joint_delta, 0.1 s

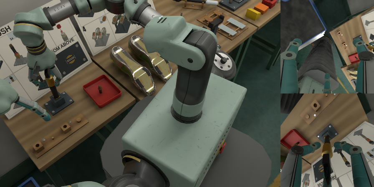R joints 110 8 -111 74 -94 94 -154, 555 -15 143, 0 0 -100, 99 11 0, 42, tips 0 -29 146, 25 15 147, -25 14 147. L joints 119 46 -83 112 -111 137 8, 386 219 308, 0 -1 -100, 97 -23 0, 142, tips 0 82 147, 71 -41 147, -71 -41 146. Torso joints 337. Base. Camera -93 349 895, 36 -51 -78, -83 -56 -1

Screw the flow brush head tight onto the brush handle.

R500498498497503499394499t500500500i500500500m500500500 Lt500501500i500500499m500500500
